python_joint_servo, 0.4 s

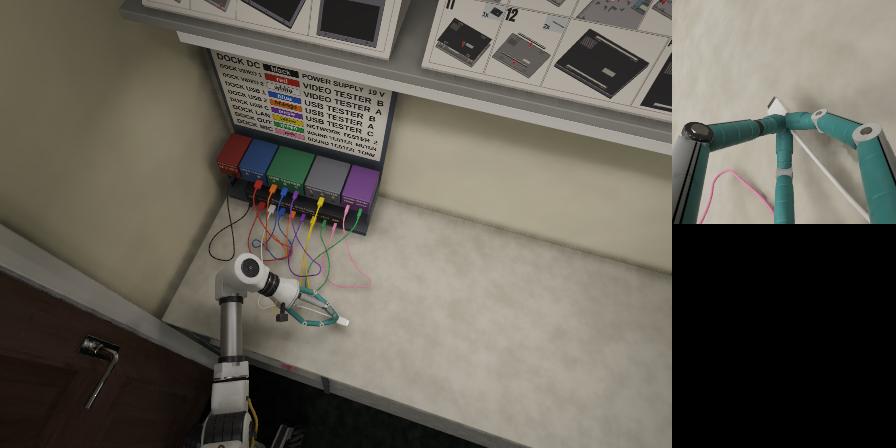R joints 24 -12 -23 70 -52 -111 -81, 548 -226 46, 4 -79 -62, -3 62 -79, 0, tips 0 -3 201, 5 4 201, -5 3 202. Torso joints 471. Base. Camera 300 -313 1097, 44 15 -88, 34 -94 1
arm.servo_j([0.416, -0.202, -0.402, 1.224, -0.910, -1.944, -1.410])
arm.gripper.move(0.000)
arm.move_thumb(0.000, -0.003, 0.201)
arm.move_index(0.005, 0.004, 0.201)
arm.move_middle(-0.005, 0.003, 0.202)
torso.move(0.471)
base.move(0.000, 0.000, 0.000)

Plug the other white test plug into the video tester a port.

arm.servo_j([0.312, -0.152, -0.551, 1.492, -0.934, -1.888, -1.662])
arm.gripper.move(0.001)
arm.move_thumb(0.000, 0.006, 0.197)
arm.move_index(-0.006, -0.003, 0.197)
arm.move_middle(0.007, -0.004, 0.196)
